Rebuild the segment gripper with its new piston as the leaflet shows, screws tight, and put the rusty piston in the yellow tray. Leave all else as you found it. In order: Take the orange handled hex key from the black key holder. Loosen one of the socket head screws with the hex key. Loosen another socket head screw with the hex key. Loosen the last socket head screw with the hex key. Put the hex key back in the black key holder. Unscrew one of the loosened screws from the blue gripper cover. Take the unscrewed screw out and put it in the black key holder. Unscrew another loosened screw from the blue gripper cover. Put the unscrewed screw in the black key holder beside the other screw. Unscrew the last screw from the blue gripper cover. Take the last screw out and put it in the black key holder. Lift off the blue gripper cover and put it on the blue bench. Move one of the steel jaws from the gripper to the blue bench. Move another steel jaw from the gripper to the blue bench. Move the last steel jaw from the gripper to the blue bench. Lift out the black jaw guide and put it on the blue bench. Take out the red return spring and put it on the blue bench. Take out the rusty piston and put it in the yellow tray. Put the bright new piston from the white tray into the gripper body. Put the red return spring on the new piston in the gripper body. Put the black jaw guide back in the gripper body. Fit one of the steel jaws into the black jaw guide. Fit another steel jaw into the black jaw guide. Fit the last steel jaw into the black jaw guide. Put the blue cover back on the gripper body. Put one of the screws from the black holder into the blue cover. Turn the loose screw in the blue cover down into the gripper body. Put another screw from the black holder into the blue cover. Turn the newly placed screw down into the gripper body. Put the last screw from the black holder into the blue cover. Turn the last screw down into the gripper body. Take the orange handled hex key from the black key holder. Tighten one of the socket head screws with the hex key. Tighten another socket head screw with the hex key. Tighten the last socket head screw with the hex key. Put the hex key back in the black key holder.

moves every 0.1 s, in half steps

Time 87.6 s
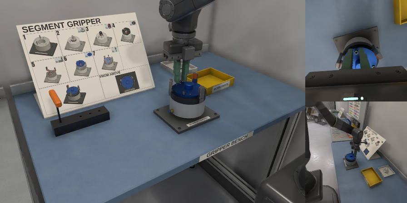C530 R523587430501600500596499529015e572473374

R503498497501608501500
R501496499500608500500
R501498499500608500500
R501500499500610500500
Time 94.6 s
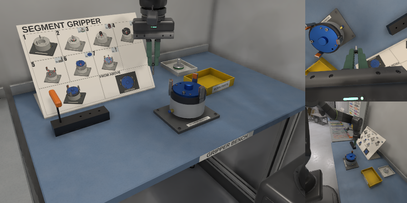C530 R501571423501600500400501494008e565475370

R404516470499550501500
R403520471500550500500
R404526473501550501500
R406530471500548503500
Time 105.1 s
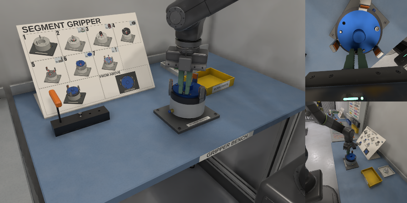C530 R524588412500600501599500486008e577469365

R500500500500392500500
R500500500500392500500
R500500500500392500500
R500500500500392500500
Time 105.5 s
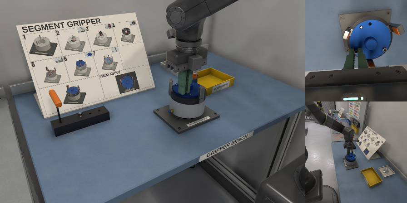C530 R524588412500600500579500561008e577469365

R501500499500392500500
R501500499500390500500
R500500497500390500500
R500500497500392500500
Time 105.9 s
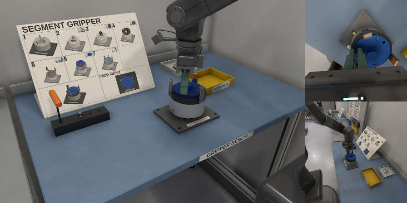C530 R524588412500600500510500600008e578469365

R500500497500392500500
R499500499500392500500
R500500497500392500500
R501500499500392500500
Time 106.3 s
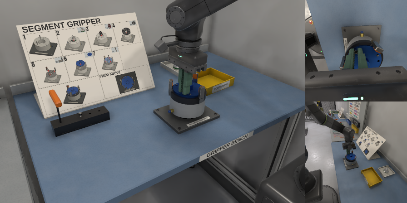C530 R524588412500600500435500576008e577470365

R501500499500392500500
R501500499500390500500
R501500499500390500500
R501498499500392500500
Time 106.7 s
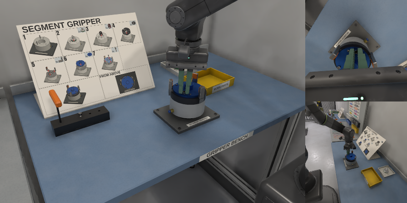C530 R524588412500600500400500505008e577469365

R501498499500392500500
R501498499500392500500
R501498499500416500500
R501498499500458500500
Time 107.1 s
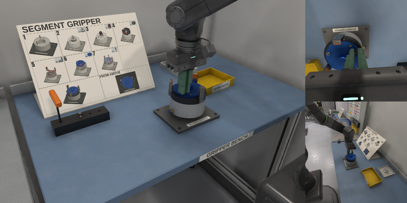C530 R524588412500600500419500442008e578469365

hold
hold
R501498499500500500514
R501498499500500500507
hold
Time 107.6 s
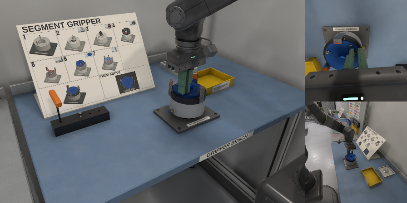C530 R524588412500600500420500440018e577469365

hold
hold
hold
R501500499500508500500
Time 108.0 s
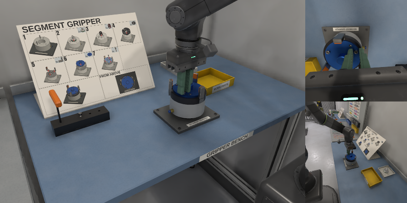C530 R524587412500600500420500440015e578469365

R501498499500546500500
R501496499500586500500
R501496501500604500500
R501498501500608500500
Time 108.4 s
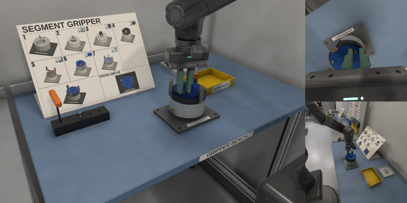C530 R524587412500600500401500489015e578469365

R503500500500608500500
R501500499501608501500
R501500499501608501500
R503498500500608500500
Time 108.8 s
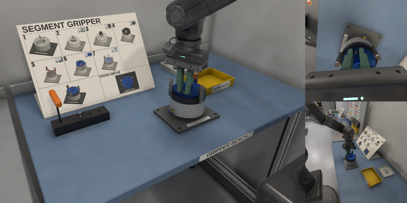C530 R524587412500600501417500556015e578469365

R501498501500608500500
R501500501500608500500
R501500499499608501500
R501498499499610501500
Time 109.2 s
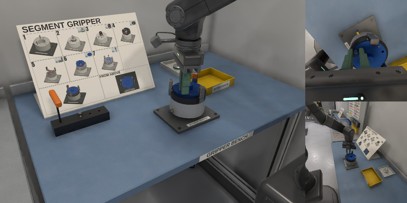C530 R524587412500600500493500600015e578469365

R501498499500610500500
R501500499500608500500
R501500499500608500500
R503498500500608500500
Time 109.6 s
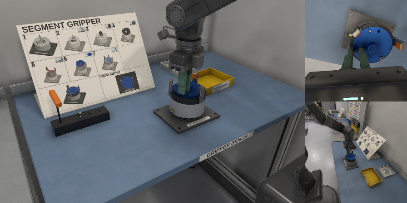C530 R524587412500600500568500574015e578469365

R503498500500608500500
R501498499500608500500
R501500499500608500500
R501500499500608500500
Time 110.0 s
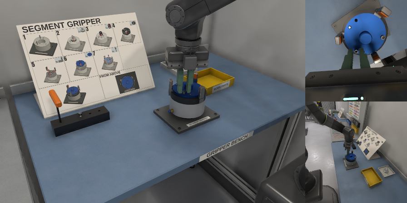C530 R524587412501600500600499503015e578469365

R501500501501610501500
R500498500501610501500
R501498499499608501500
R501500499499608501500
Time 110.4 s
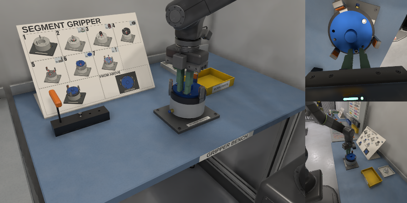C530 R524587412500600500571500429015e578469365

R503502500500608500500
R503504500500608500500
R503502500500608500500
R503498500500602500500
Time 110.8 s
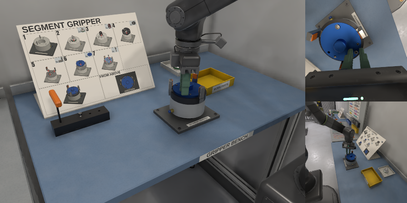C530 R524588412500600500498500400015e577470365

R500498500500564500500
hold
hold
R501498499501500501500
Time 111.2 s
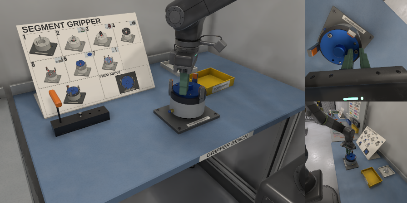C530 R524588412500600500470500405015e577470365

hold
hold
R503500500500500500485
hold
hold
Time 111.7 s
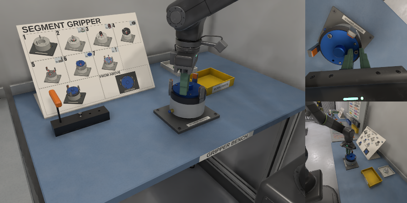C530 R524588412500600500470500405015e578469365

hold
hold
hold
R500498500500492500500
R500498500500454500500
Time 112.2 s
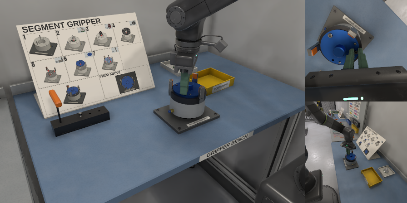C530 R524588412500600500476500403009e578469365

R501498501500414500500
R501498501500396500500
R501498501500394500500
R500498500500392500500
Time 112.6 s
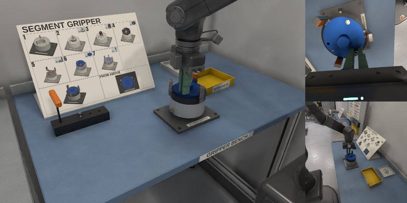C530 R524588412500600500540500409009e577470365

R500498500500392500500
R500498500500392500500
R500498500500390500500
R500498500500390500500
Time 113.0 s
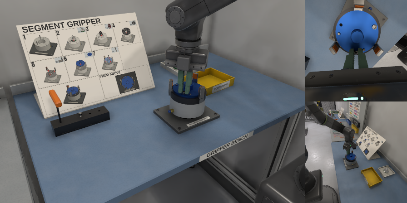C530 R524588412501600500594500466009e577470365

R500498500500392500500
R501498499500392500500
R501498499500392500500
R501498499500392500500
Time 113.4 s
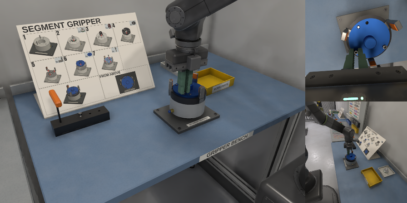C530 R524588412500600500585499553009e577470365

R501498499500392500500
R501498499500392500500
R503498500500390500500
R503498500500390500500
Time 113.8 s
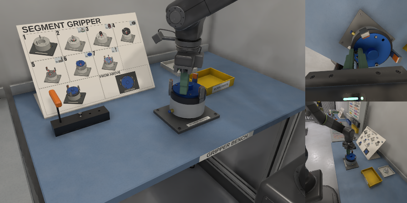C530 R524588412500600500529500596009e578469365

R503498500500392500500
R501498499500392500500
R501498499500392500500
R501498499500392500500
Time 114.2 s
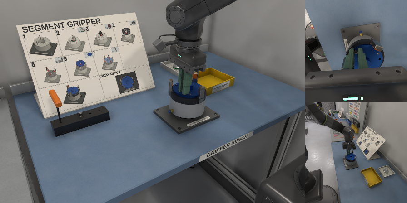C530 R524587412500600500443500582009e578469365

R501498499500392500500
R501498499500392500500
R501498499500392500500
R503498500500390500500
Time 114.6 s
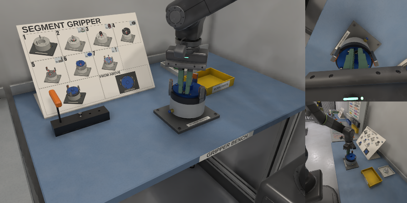C530 R524587412500600500401500516009e578469365

R501500501500390500500
R501500501500392500500
R501500501500400500500
R501500501501436501500
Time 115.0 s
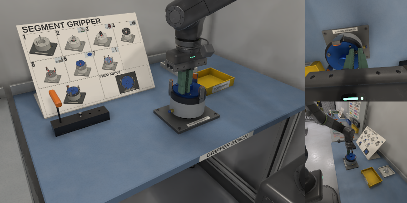C530 R524587412500600500417500444009e577470365

hold
R500500500500496500500
hold
hold
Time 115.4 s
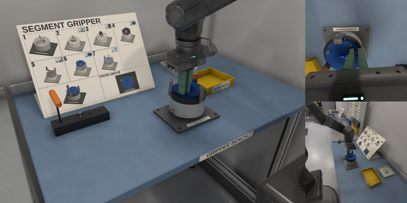C530 R524587412500600500420500440009e577470365

R501500501501502501514
R501500501501500501506
R501500501500500500500
hold
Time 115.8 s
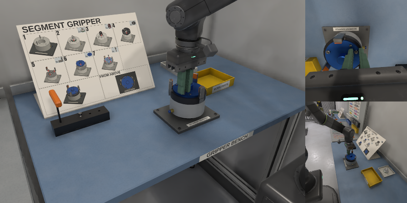C530 R524587412500600500420500441015e578469365

hold
R501498499
R501498499500508500500
R501498499500544500500
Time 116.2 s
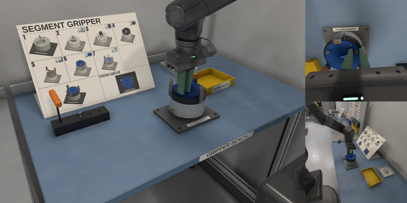C530 R524587412500600500416500446015e577470365

R501498499500584500500
R503498500500604500500
R503498500501608501500
R503498500501610501500
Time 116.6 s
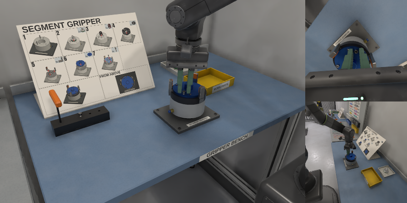C530 R524587412500600500402500519015e578469365

R501498499500610500500
R500500500500608500500
R500500500500608500500
R501500499500608500500
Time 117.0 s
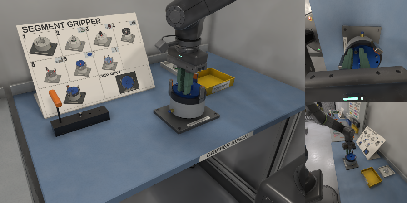C530 R524587412500600500446500584015e578469365

R501498499500608500500
R503498500500608500500
R503498500499610501500
R501500499499610501500
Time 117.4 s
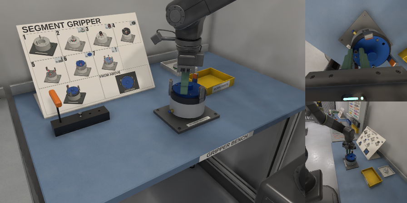C530 R524587412500600500524500597015e578469365

R501500499500608500500
R501500499500608500500
R500498500500608500500
R500498500500608500500
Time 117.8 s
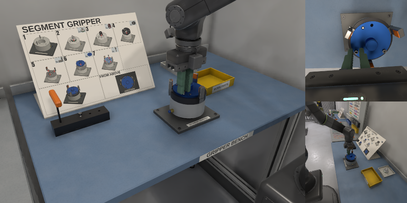C530 R524587412500600500586500550015e578469365

R503500500500608500500
R503500500500608500500
R503498500500608500500
R501498499500608500500
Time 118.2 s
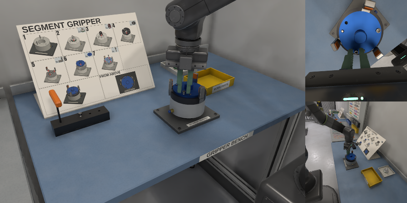C530 R524587412500600500596500473015e577470365

R501500499501610501500
R501500499501610501500
R501498499500608500500
R500500500500608500500
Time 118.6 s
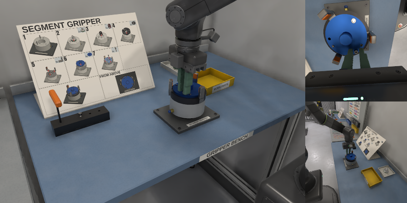C530 R524587412500600500546500411015e578469365

R501504501500608500500
R503502500500608500500
R501500499501600501500
R501498499501564501500
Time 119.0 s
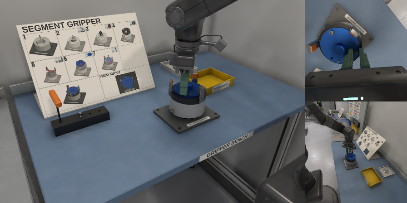C530 R524588412500600500474500403015e577470365

R501498499500524500500
hold
hold
R503500500500500500485
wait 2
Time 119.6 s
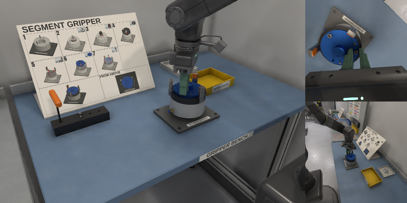C530 R524588412500600500469500405015e577470365

hold
hold
hold
R501498499500492500500
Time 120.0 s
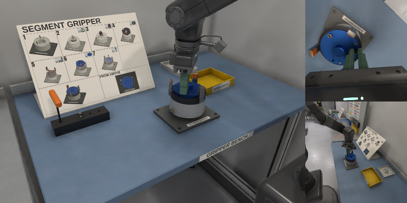C530 R524588412500600500469500405009e577470365

R503498500500454500500
R503498500500414500500
R503498500500396500500
R503498500500392500500
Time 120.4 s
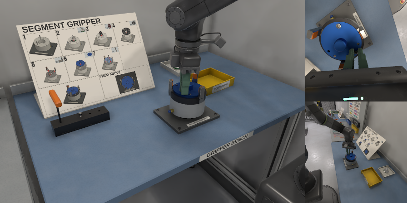C530 R524588412500600500521500402009e577470365

R503498500500392500500
R503498500500392500500
R503498500500392500500
R503498500500392500500
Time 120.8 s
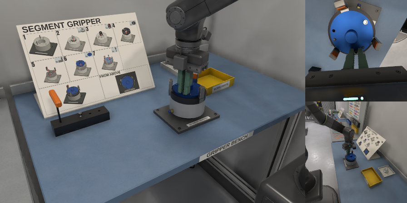C530 R524588412500600500585500448009e578469365

R503498500500392500500
R503498500500390500500
R501498501500390500500
R501498501500392500500
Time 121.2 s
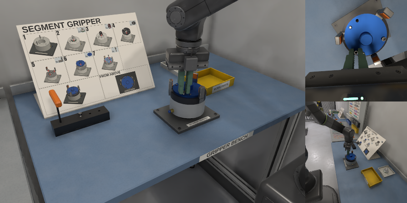C530 R524588412500600500597500526009e578469365

R501498501500392500500
R501498501501392499500
R501498501501392499500
R501498501500392500500
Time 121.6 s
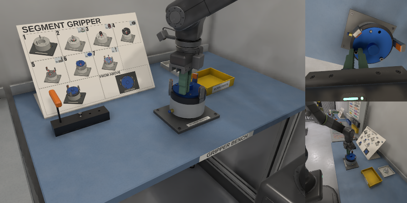C530 R524588412500600500548500588009e577470365

R500498500500392500500
R500498500501390501500
R500498500501390501500
R500496500500392500500
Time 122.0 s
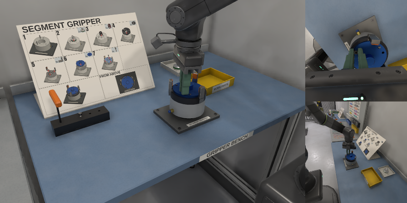C530 R524588412500600500470500595009e577470365

R500498500500392500500
R500498500500392500500
R500498500501392501500
R500498500501392501500
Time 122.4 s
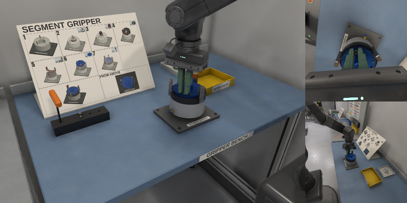C530 R524588412500600500410500544009e577470365

R500498500500392500500
R500498500500390500500
R500498500500390500500
R500498500500400500500
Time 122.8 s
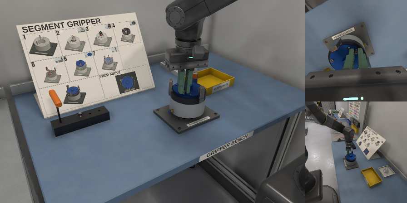C530 R524588412500600500406500465009e577470365

R500498500499438501500
R500498500499476501500
hold
hold
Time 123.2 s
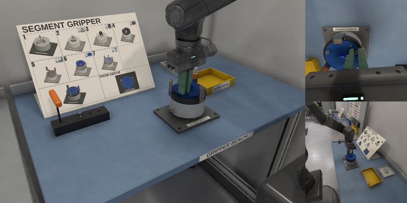C530 R524588412500600500420500440009e577470365

R500498500501502501514
R500498500501502501506
hold
hold
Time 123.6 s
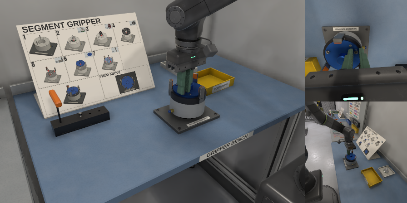C530 R524588412500600500420500440014e577469365

R503498500500508500500
R503498500500546500500
R503500500500586500500
R501500499500604500500
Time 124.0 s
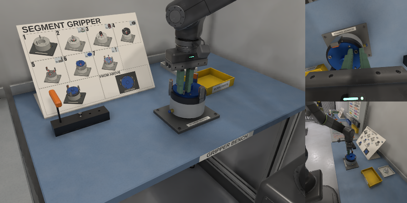C530 R524587412500600500405500469015e578469365

R503498500500608500500
R503498500500608500500
R501498499500608500500
R501500499500608500500
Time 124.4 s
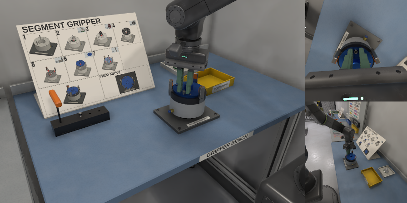C530 R524587412500600500412500547015e578469365

R501500499500608500500
R503500500500610500500
R501498499500610500500
R501498499500608500500
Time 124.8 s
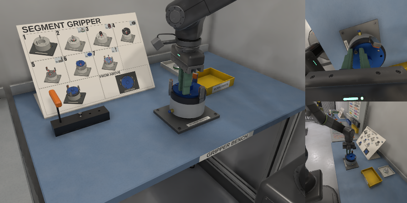C530 R524587412500600500474500597015e577469365

R501498499500608500500
R503500500500608500500
R503500500501608501500
R501500499501608501500
